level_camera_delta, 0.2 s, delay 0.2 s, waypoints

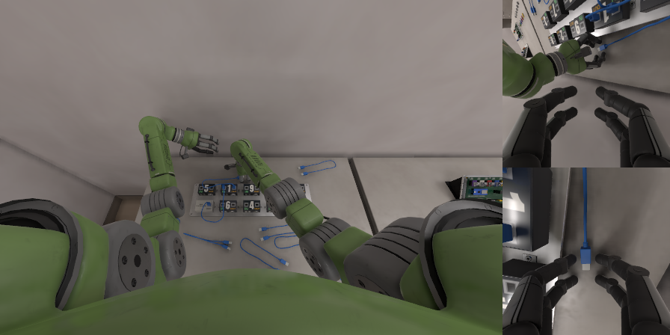R -41 830 417, 0 100 0, -22 0 98, 27, tips 19 -22 146, 18 21 146, -18 21 147, -18 -21 146. L -175 634 467, 74 66 12, -66 71 24, 27, tips 19 21 147, 18 -22 147, -18 -21 147, -18 22 147. Base. Head 0 60. Camera 845, 0 87 49, 100 0 0

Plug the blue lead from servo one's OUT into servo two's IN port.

R500500500500500500488t500507500i500493500m500493500r500507500 L499500500t500500500i500500499m500500500r500500500 B500500500 E499500
